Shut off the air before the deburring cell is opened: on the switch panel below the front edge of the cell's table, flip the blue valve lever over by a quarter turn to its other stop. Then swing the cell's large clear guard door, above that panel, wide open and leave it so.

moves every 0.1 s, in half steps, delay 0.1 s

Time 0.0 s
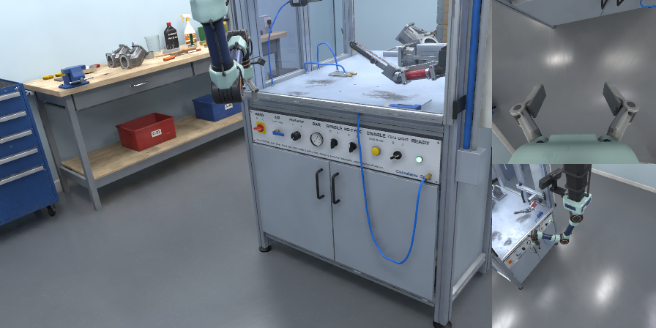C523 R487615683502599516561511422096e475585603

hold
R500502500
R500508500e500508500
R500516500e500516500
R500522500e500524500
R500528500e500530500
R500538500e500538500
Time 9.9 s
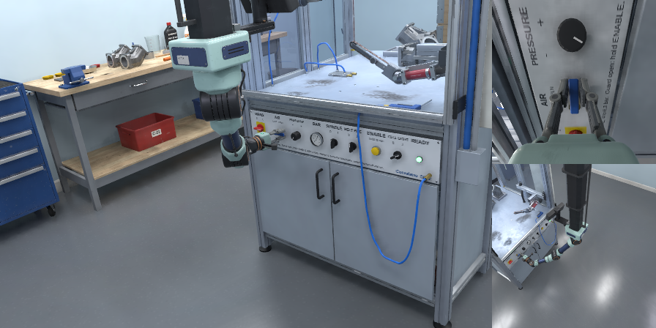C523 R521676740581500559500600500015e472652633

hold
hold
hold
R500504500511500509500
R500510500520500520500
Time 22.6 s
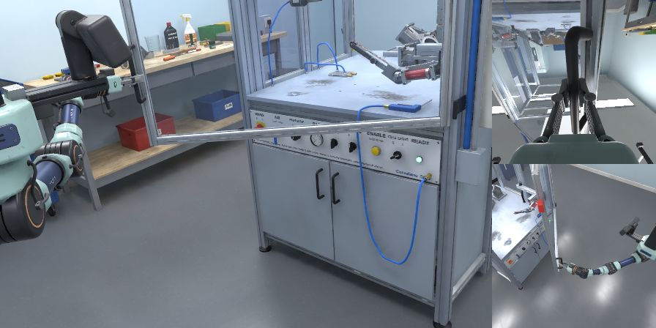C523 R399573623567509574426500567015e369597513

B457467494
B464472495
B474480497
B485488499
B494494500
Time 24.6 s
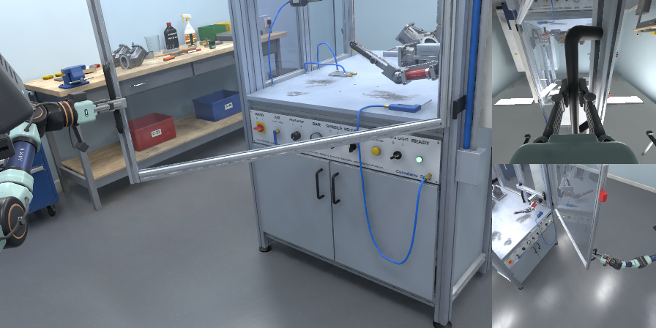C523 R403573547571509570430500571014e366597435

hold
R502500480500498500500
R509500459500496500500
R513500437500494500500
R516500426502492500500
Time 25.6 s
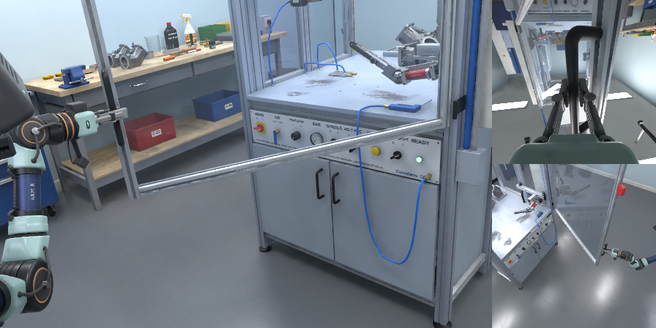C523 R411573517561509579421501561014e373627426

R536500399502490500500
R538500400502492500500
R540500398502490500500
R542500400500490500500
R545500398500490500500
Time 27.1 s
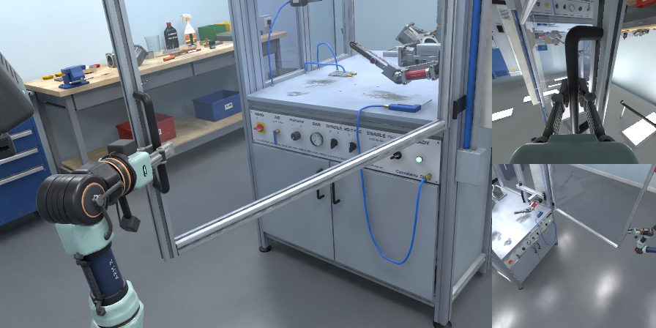C523 R452573441536509593407501536015e426644387

R571500414
R573500416
R577500415500506500500
R579500417
R580500421500506500500
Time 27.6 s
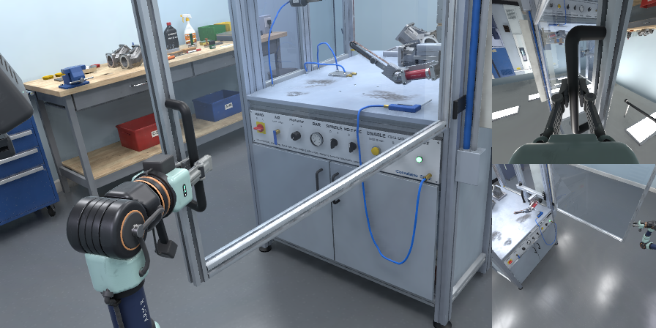C523 R471573418537508592407501537015e437644364

R582500423
R586500422500506500500
R588500424
R588500428500506502500
R588500430500506502500
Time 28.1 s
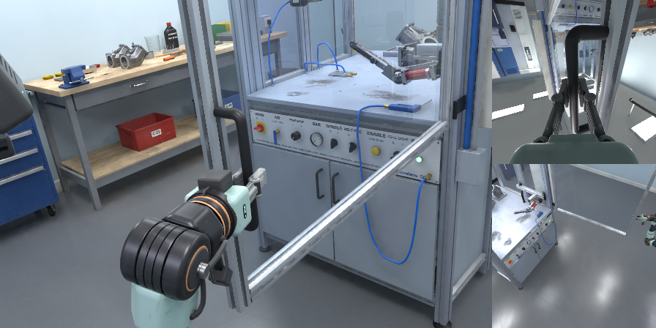C523 R492573399538508592408501539015e442640347

R589500434498506500500
R593500434498506500500
R595498436500506502500
R593498440500506502500
R592498444500506500500
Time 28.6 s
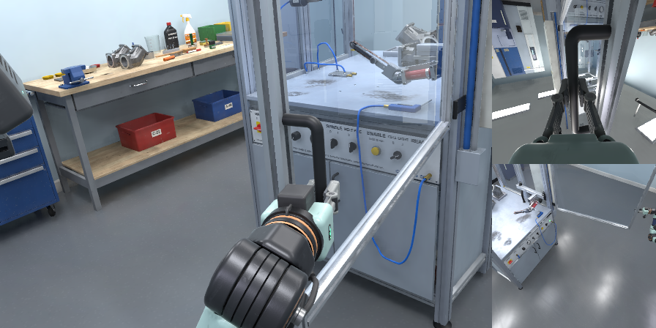C523 R516573382540508591408501540015e447631336

R590498448
R580498455500506500500
R565498464
R548498474
R537500481
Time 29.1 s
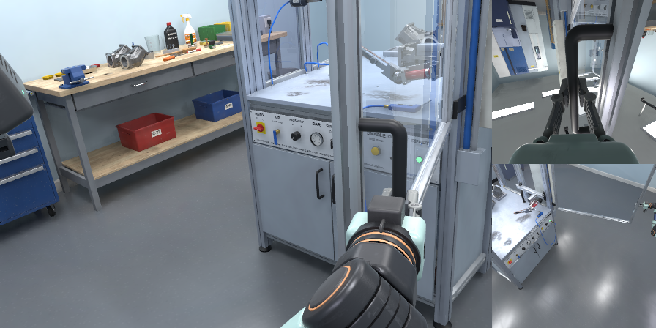C523 R536573370542508591409501542015e453617330

R527500486498506502500
R521500490
R512500495
hold
hold
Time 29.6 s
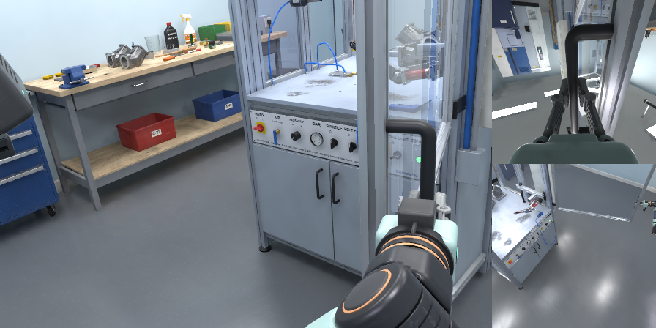C523 R542573367543509590410501543014e455610329

hold
R500498500500500500521
hold
hold
hold
hold
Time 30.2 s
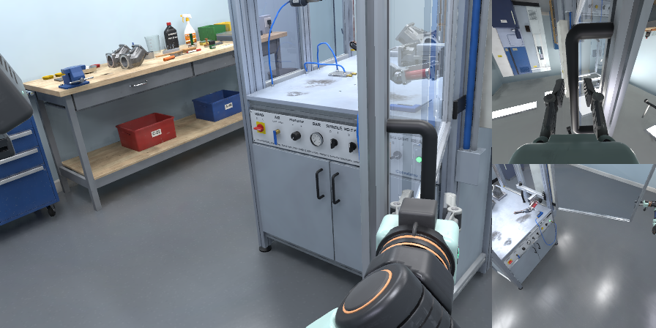C523 R542573367543509590410501543036e455610329

hold
R493500489
R483498465
R471496440
R463494425
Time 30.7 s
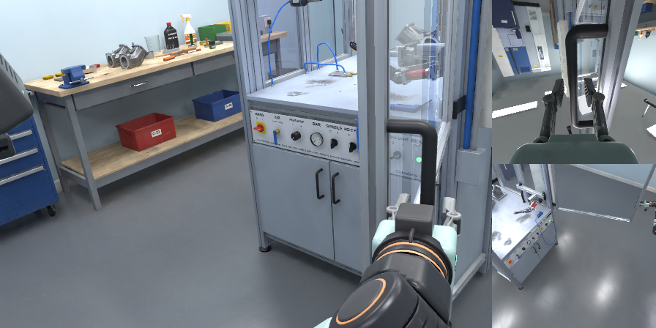C523 R540572362544509590410501544036e454611327

R459492417500500500524
R458490411
R459490415500500500540
R463492425500498500540
R473496446500498500540
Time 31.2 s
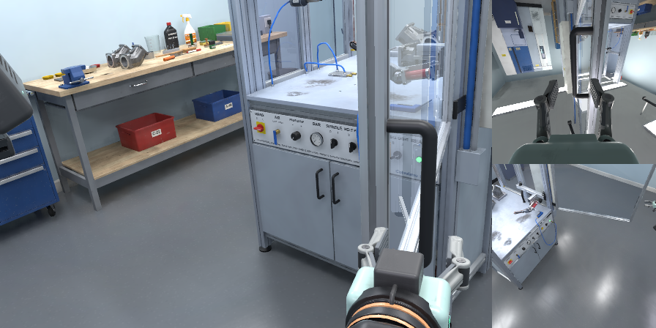C523 R529570341544509589410501545063e449613314

R488498473
hold
hold
hold
hold
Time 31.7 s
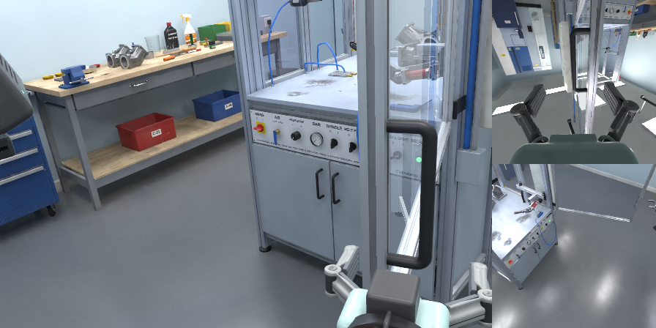C523 R527570336544509590410501544096e448613310

hold
hold
hold
hold
hold
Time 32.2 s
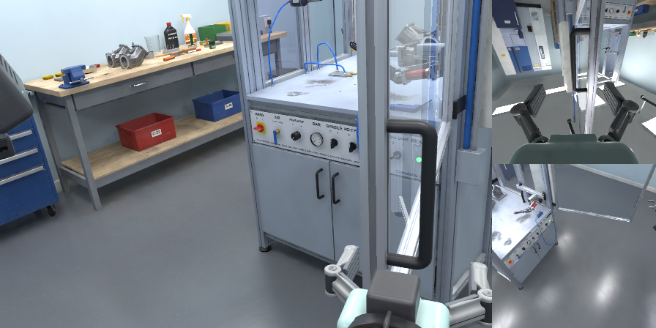C523 R527570336544509590410501544096e448612310

hold
hold
hold
hold
hold
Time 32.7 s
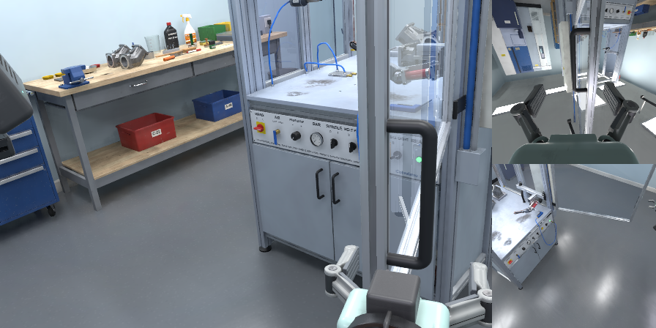C523 R527570336544509590410501544096e448612310

done
